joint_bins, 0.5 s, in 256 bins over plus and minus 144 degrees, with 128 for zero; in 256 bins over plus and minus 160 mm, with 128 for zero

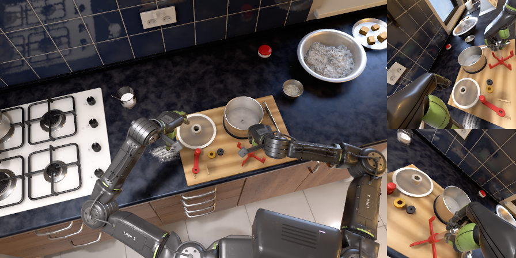R joints 89 23 -79 110 57 -88 69, 474 6 142, 0 0 -100, 96 27 0, 5, tips 15 38 124, 21 57 125, 4 58 125, -12 53 122, -28 55 109. L joints 81 67 -48 108 92 -85 11, 459 285 250, 1 -4 -100, -86 50 -3, 96, tips 15 12 123, 21 -106 124, 4 -106 125, -13 -107 122, -28 -104 102. Torso joints 388. Base. Camera -28 170 1263, 45 5 -89, 3 -100 -4

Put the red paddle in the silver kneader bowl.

135 125 132 120 136 125 122 0 128 128 128 128 128 128 128 128 128 128 128 128 128 128 128 128 128 128 128 128 128 128 255 128 128 128 128 128 128 128 128 128 128 128 128 128 128 128 128 128 128 128
